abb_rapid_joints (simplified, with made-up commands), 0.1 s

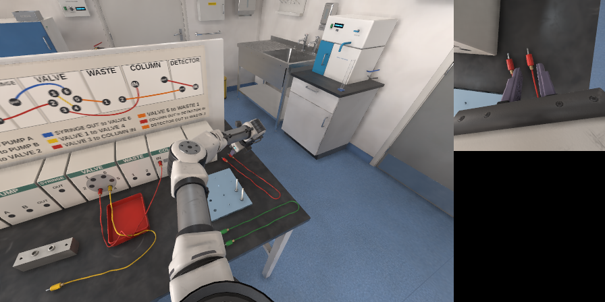R joints -22 91 107 67 -67 -75 -94, 946 -42 56, 37 33 -87, 66 -75 0, 26. Torso joints 683. Base. Head 0 41. Camera 254 0 663, 75 0 -66, 0 -100 0
MoveAbsJ [-21.6,90.9,106.9,66.6,-66.8,-74.7,-93.7], v10, fine, tool0;
g_MoveTo 26.1;
Set_torso [683.2];
Set_base [0.0,0.0,0.0];
Set_head [-0.1,41.0];

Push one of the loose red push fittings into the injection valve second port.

MoveAbsJ [-20.7,89.8,108.2,64.2,-66.8,-73.0,-93.4], v100, fine, tool0;
Set_torso [685.2];
Set_base [-0.1,0.2,0.0];
Set_head [0.1,41.0];
